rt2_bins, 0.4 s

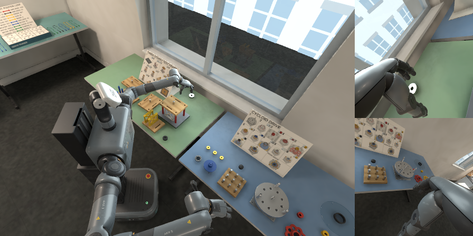R 539 -360 305, 0 0 -100, 100 0 0, 96, tips 17 -13 122, 29 106 123, 6 107 125, -18 107 121. L 499 598 143, 1 1 -100, -97 -23 -1, 77, tips 16 0 124, 28 -93 125, 6 -94 124, -13 -40 67. Base. Camera 337 -547 1207, 5 63 -78, 100 -5 3

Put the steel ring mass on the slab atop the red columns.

0 128 128 128 128 128 128 0 128 128 128 128 128 128 128 128 128 128 128 128 163 174 89 125 131 169 47 128 128 128 128 128 128 128 128 128 128 128 128 128 128 128
